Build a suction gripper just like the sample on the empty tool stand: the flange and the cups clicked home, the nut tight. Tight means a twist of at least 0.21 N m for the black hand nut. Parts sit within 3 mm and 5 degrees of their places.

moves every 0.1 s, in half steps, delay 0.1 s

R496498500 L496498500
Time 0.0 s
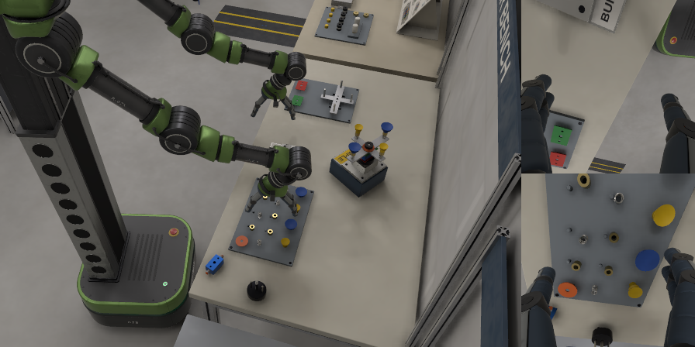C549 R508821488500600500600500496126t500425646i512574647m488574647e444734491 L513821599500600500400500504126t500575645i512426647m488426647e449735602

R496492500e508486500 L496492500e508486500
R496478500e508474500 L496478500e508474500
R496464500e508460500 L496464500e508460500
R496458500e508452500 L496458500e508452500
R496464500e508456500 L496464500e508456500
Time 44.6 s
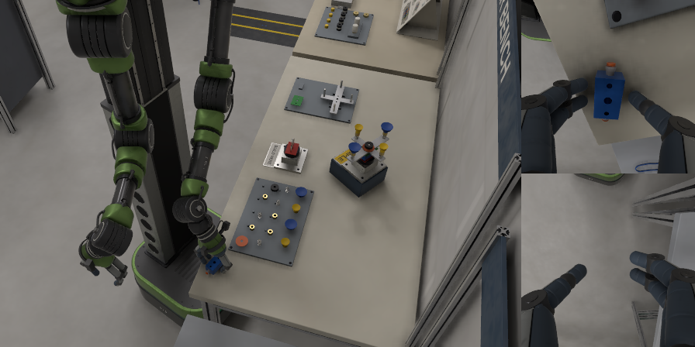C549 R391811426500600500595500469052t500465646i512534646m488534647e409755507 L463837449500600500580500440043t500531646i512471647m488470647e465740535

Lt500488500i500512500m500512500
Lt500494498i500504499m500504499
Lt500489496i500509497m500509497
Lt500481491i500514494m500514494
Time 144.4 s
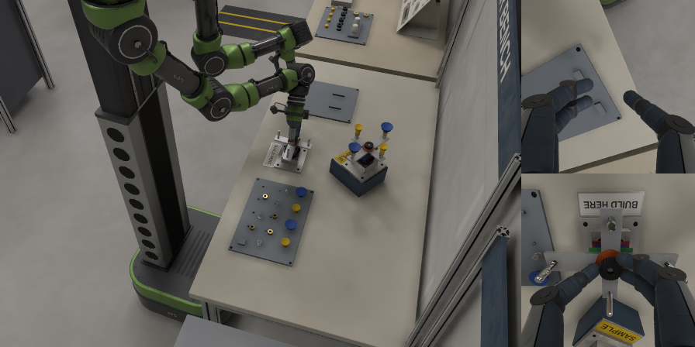C549 R529812559500600500522500597023t500481645i512519646m488522647e463739527 L525812646500600500435500576036t500527645i512474647m488474646e457755597

R500482496502400500500m500499500
R500478498500366500500m500499500
R500480496500354498500
R500486498498350498500
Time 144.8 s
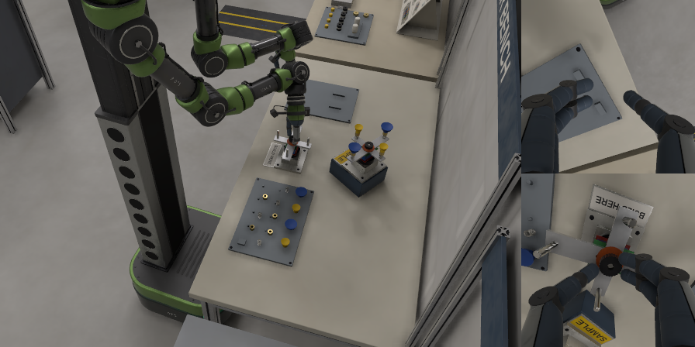C549 R529811559499600501481499598024t500480645i512521646m488522647e457743524 L525812646500600500435500576036t500527645i512474647m488474646e457755597

R500494500498350498500t500498500i500501500
R502502502500350498500
R502510504500350498500t500498500
R498516504502352498500
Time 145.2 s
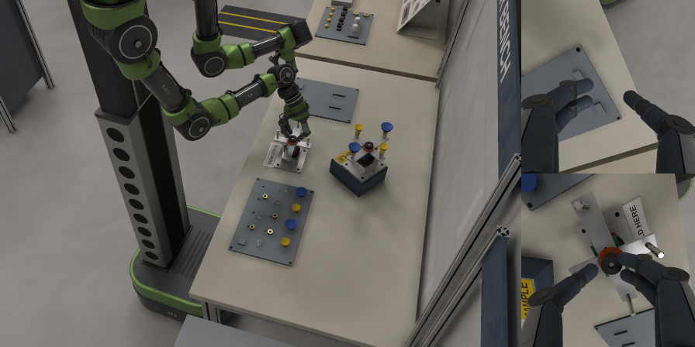C549 R530809559498600500410499543026t500479645i512521646m488522647e445750514 L524812646500600500435500576036t500527645i512474647m488474646e457755597

R496518502502366496500t500504500i500496500m500494499
R496514502504406496500
R496508500504448496500t500504500i500496500m500499500
Rt500499500i500496500m500501500
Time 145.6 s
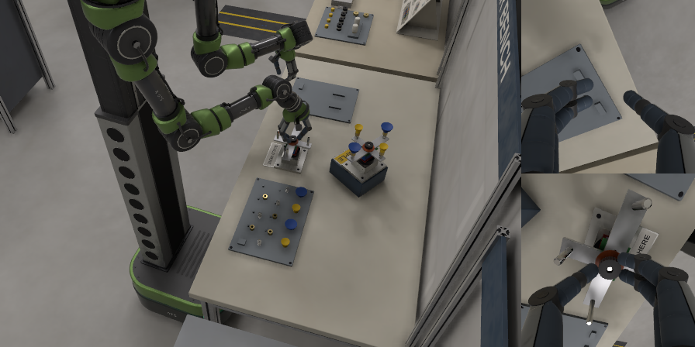C549 R529812560499600499402499480022t500480645i512519646m488520647e440752509 L525812646500600500435500576036t500527645i512474647m488474646e457755597

R498502498502504500500t500503499i500499499m500497499
R500500498500542502500t500508497i500496498m500493498
R500498498500580502500t500510497i500495498m500491498
R500496498500608500500
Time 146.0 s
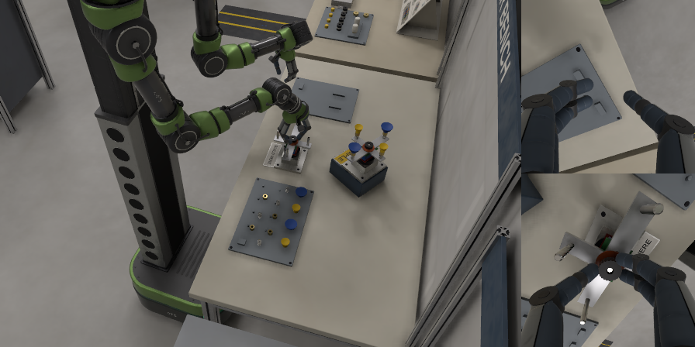C549 R529812560500600500403500477021t500481645i512517646m488520647e440752509 L525812646500600500435500576036t500527645i512474647m488474646e457755597

R498496496500620498500i500495499
R498496496498624498500i500494498m500491497
R496498496498626498500t500509497i500493498m500489497
R496498496498626498500t500510496i500492497m500488496
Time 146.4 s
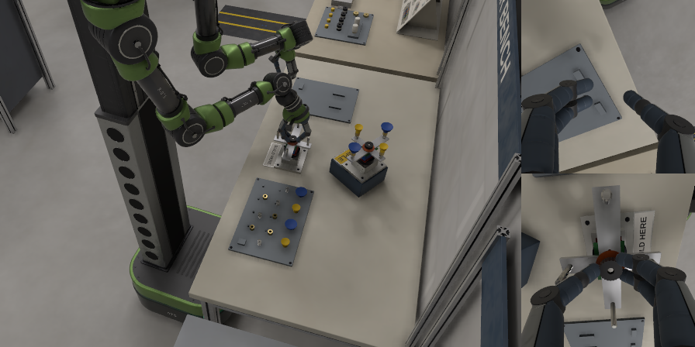C549 R529812560499600501407499537019t500482645i512517646m488520647e444750514 L525812646500600500435500576036t500527645i512474647m488474646e457755597

R496498496498626498500t500511496i500491497
R496498496498626500500
R496498498498626500500
R496498498500626502500
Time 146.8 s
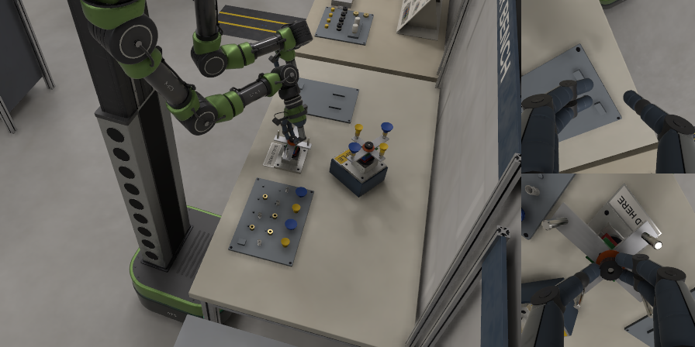C549 R529812559500600501453499588019t500483645i512517646m488519647e453746521 L525812646500600500435500576036t500527645i512474647m488474646e457755597

R496498500498616502500
R496498498498582502500
R496498498498546502500
hold
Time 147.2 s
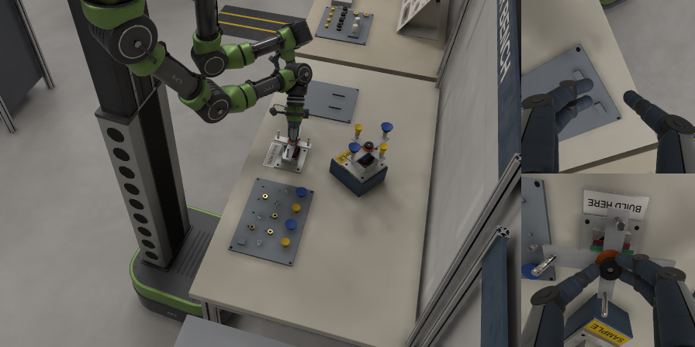C549 R529812559500600500515500599019t500483645i512517646m488519647e462740527 L525812646500600500435500576036t500527645i512474647m488474646e457755597

hold
Rt500509497i500493498m500490497
Rt500506498i500495499m500492497
Rt500503499i500498500m500496499
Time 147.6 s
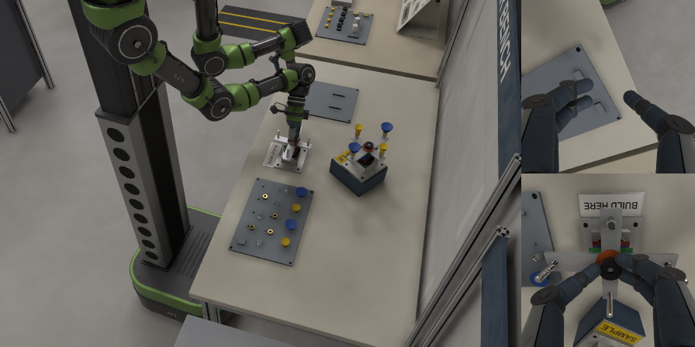C549 R528812559500600500522500597019t500482645i512517646m488519647e464739527 L524812646500600500435500576036t500527645i512474647m488474646e457755597

R498500498t500500499i500500499m500501500
Rt500499500i500501500m500502500
Rt500498500i500502500m500502500
R498494498502472500500i500502500
R500488498502426500500m500501500
R500482498502384500500
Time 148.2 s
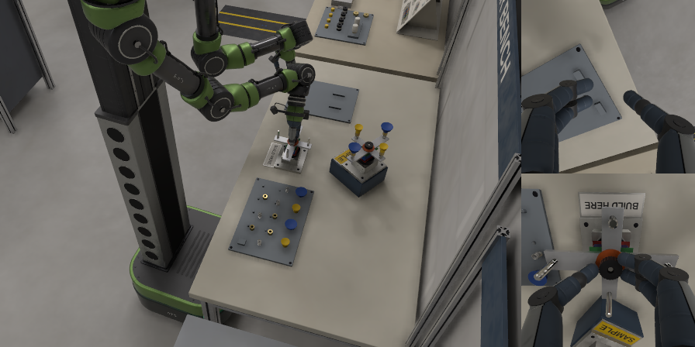C549 R529812559499600501510499600025t500479645i512521646m488522647e462740526 L525812646500600500435500576036t500527645i512474647m488474646e457755597

R500478498500360498500
R500480498498352498500
R500488498498350498500t500499500m500499500
R502498500498350498500
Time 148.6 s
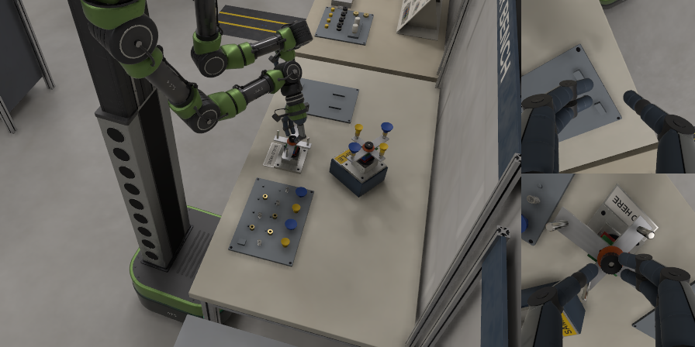C549 R529809559499600501444499583025t500479645i512521646m488522647e453746522 L524812646500600500435500576036t500527645i512474647m488474646e457755597

R502506502500350498500t500499500i500501501
R500514502502352498500t500499500
R496518502502354498500
R496516502502380496500t500504500i500495500m500495500
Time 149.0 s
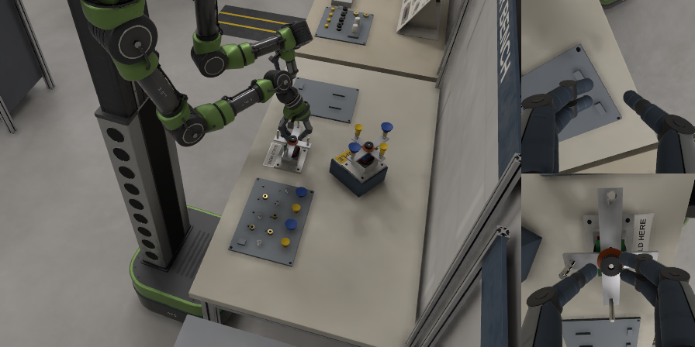C549 R530811560498600499401498515027t500478645i512522647m488521647e444751513 L525812646500600500435500576036t500527645i512474647m488474646e457755597

R496510502504422496500m500498500
Rt500504500i500495500m500500499
Rt500499500i500495500m500501500
R498500498502520500500t500503499i500498499m500496499
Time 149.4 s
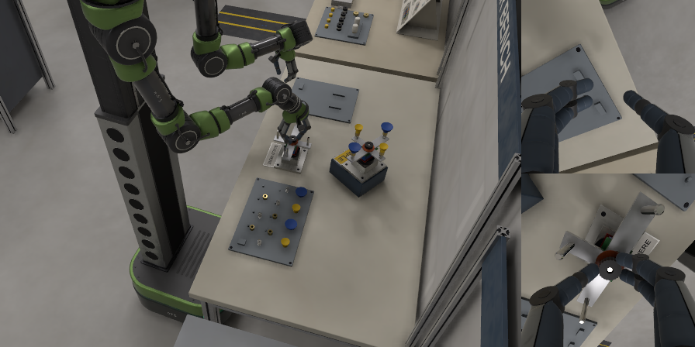C549 R529812560500600500404500471022t500481645i512518647m488521647e440752509 L524812646500600500435500576036t500527645i512474647m488474646e457755597

R500498498500558500500t500508497i500495498m500491498
R500498498500594500500t500510497i500494498
R500498496500614500500
R498498496500622498500i500494498m500491498
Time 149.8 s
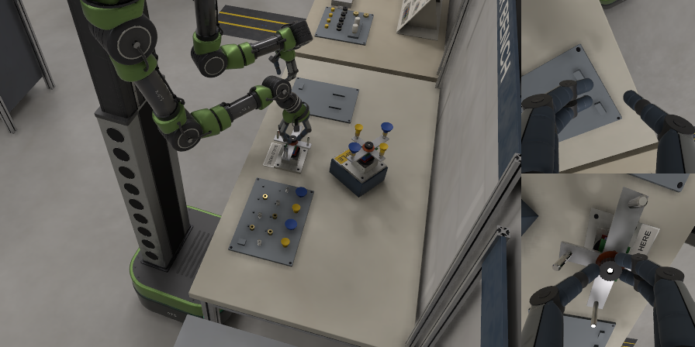C549 R529812560499600500401499511019t500482645i512516646m488520647e442751511 L525812646500600500435500576036t500527645i512474647m488474646e457755597

R498498496498626498500t500509496i500493497m500490497
R498498496498626498500t500510496i500492497m500489496
R498498496498626500500t500511496i500491497m500488496
R496498496498626500500i500492497
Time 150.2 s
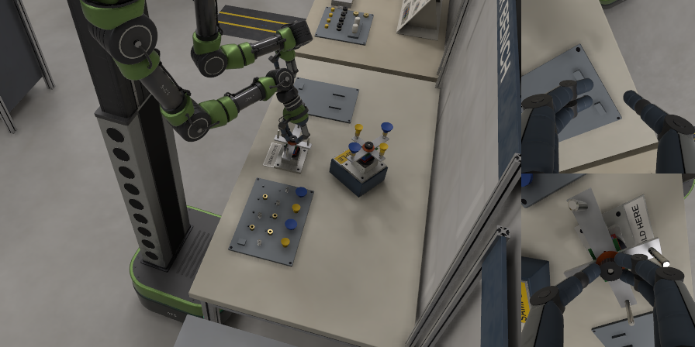C549 R529812559500600501424499565019t500482644i512516646m488520647e447749517 L525812646500600500435500576036t500527645i512474647m488474646e457755597

R494498496498626500500
R494498496498626502500
R494498498498626502500
R496498498498606502500t500505498i500496499m500494498
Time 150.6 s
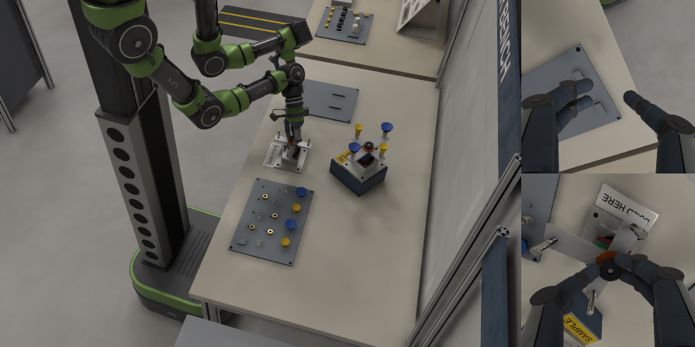C549 R529812559501600501484499599018t500482644i512516646m488520647e456744524 L525812646500600500435500576036t500527645i512474647m488474646e457755597

R496500498498568502500t500501500i500500501m500499500
R496500498498534502500t500499500i500502500m500502500
R496500498500512502500t500498500i500502500m500502500
R498494498500478502500
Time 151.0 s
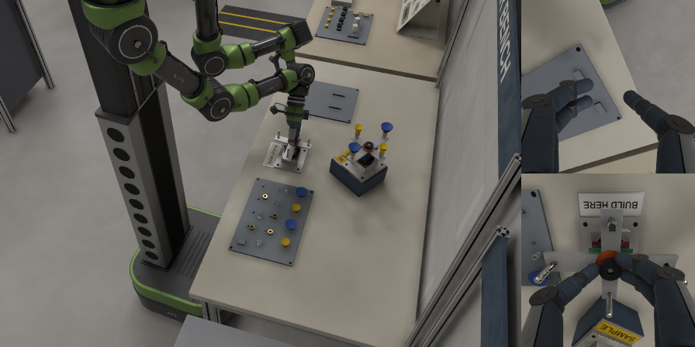C549 R529813559500600500522500598022t500481645i512518646m488522647e463739527 L525812646500600500435500576036t500527645i512474647m488474646e457755597

R500488496502430500500
R500482496502386500500
R500478498500362500500
R500480498498354498500i500499499m500499500
